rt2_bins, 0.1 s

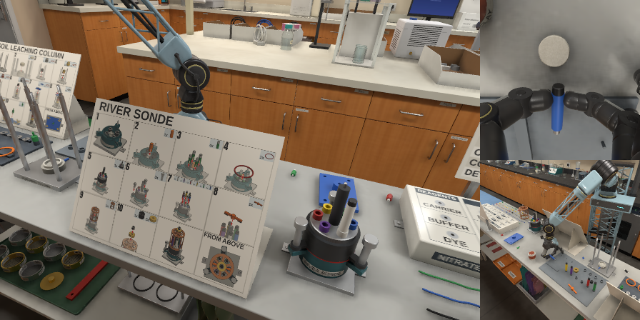R 715 -220 21, 0 0 -100, -95 31 0, 11, tips 0 -21 158, 30 100 173, 0 14 160, -30 102 172. Base. Camera 3 -413 480, 86 6 -51, 11 -99 6

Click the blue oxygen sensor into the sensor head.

0 128 128 127 129 130 128 255 128 128 128 128 128 128 128 128 128 128 128 128 128 128 128
